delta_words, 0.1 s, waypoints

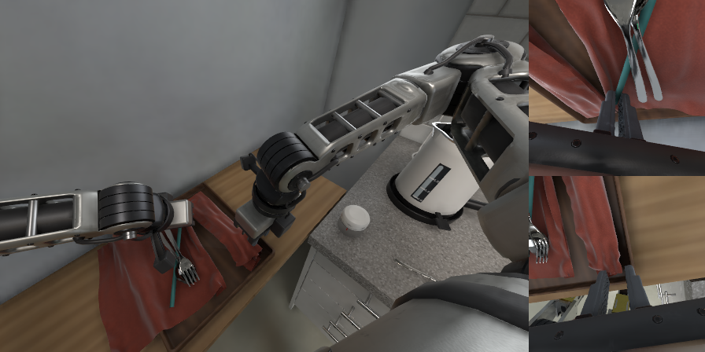R -12 370 200, -19 98 5, 70 10 71, 23. L -206 410 255, -8 89 45, -98 0 -18, 7. Base. Head -22 45. Camera 449, 0 71 71, 100 0 0

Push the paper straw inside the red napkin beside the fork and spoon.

R right 0 tipaway 0 L left 1 up 1 away 4 tipaway 0 close 2 B500500500 E500500
